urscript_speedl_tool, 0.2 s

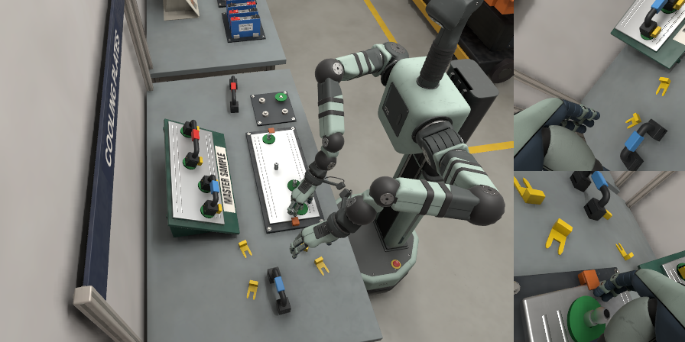R 160 1163 719, 0 100 0, -77 0 -64, 65, tips 13 0 105, 20 75 105, 6 80 105, -9 36 51. L 149 956 471, 0 100 0, 99 0 17, 81, tips 13 10 103, 18 -89 104, 3 -89 105, -11 -90 102. Base. Camera 1199, 0 80 60, 100 0 0

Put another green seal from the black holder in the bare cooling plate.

speedl(in_tool([0.000, -0.002, -0.010, 0.00, 0.00, 0.00]), a=5) # right
rq_move(47) # right
set_thumb([0.000, 0.005, 0.000]) # right
set_index([-0.002, 0.006, 0.001]) # right
set_middle([0.000, 0.000, 0.000]) # right
set_ring([0.000, -0.004, 0.006]) # right
speedl(in_tool([0.000, 0.000, 0.000, 0.00, 0.00, 0.00]), a=5) # left
rq_move(0) # left
set_thumb([0.000, 0.000, 0.000]) # left
set_index([0.000, 0.000, 0.000]) # left
set_middle([0.000, 0.000, 0.000]) # left
set_ring([0.000, 0.000, 0.000]) # left
set_base([0.000, 0.000, 0.00])
